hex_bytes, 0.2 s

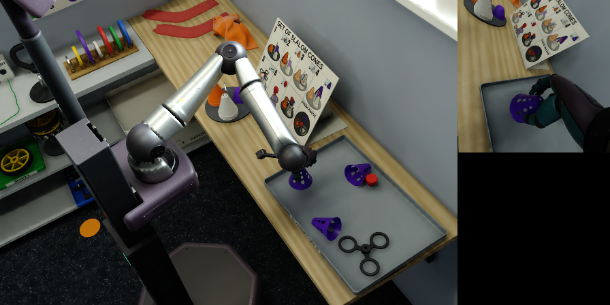R 25 1306 998, 0 100 0, 30 0 95, 43, tips 15 15 125, 24 72 125, 6 73 125, -10 40 61, -21 40 55. Base. Camera 1434, -12 76 64, 99 16 0

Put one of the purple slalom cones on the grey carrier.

9249948058008017D8B65800800800800800800800800800800800800800800800800800800
